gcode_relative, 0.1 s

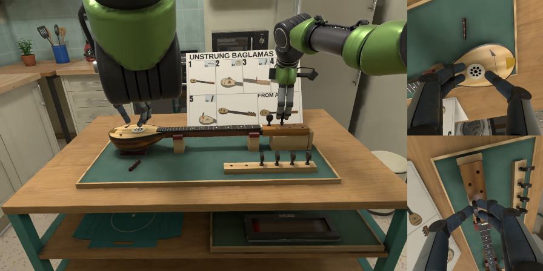R 629 -30 1000, -10 2 -99, -99 11 10, 4, tips 0 -10 144, 12 10 146, -12 11 146. L 598 411 1005, 0 0 -100, 35 94 0, 34, tips 0 26 145, 12 -25 146, -12 -25 147. Base. Camera -102 162 1289, 90 6 -44, 4 -100 -5

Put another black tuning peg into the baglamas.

T1 G91 G1 X0.0 Y0.0 Z0.0 A0.0 B0.0 C0.0 S8.6
T1 M100 (thumb) 0.0 -1.4 0.1
T1 M100 (index) 0.0 2.4 0.4
T1 M100 (middle) 0.0 1.4 0.2
T2 G91 G1 X0.0 Y0.0 Z0.0 A0.0 B0.0 C0.0 S33.8
